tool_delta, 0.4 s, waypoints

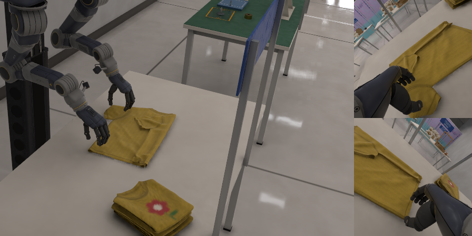R -204 996 1510, 1 100 -1, 95 -1 -30, 44, tips 15 17 124, 21 76 125, 4 77 126, -12 77 121, -28 79 109. L -147 995 1784, -10 99 -4, -95 -9 31, 56, tips 15 -12 124, 21 -82 126, 4 -83 125, -13 -83 122, -28 -85 109. Base. Camera 1051, 5 50 86, 99 -11 0

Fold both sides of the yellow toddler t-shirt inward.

R500499503500500500498t500500500i500499500m500499500r500499500l500499500 L498507501501499500489t500494500i500505500m500505500r500505500l500504500 B500500500
